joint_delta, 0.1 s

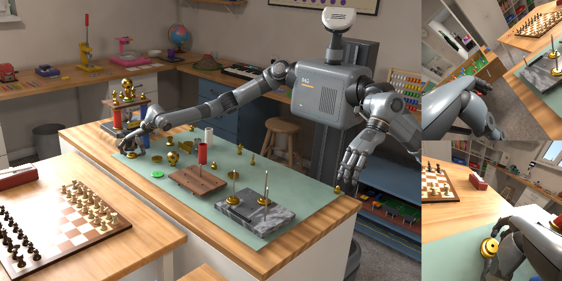R joints 33 44 -13 54 27 -54 58, 689 -562 12, 19 18 -96, 60 -80 -3, 28, tips 17 15 108, 27 77 109, 6 43 75, -13 40 67. L joints 4 57 18 133 56 -96 28, 482 368 243, 0 0 -100, -100 0 0, 96, tips 17 13 122, 29 -106 123, 6 -107 125, -18 -107 121. Torso joints 584. Base. Camera 1521 832 799, -63 -66 -40, -73 68 2

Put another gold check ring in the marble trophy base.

R501498499495499504500493t500505500i499495500m500500500r500500500 L501500499500500500500500 B500500500
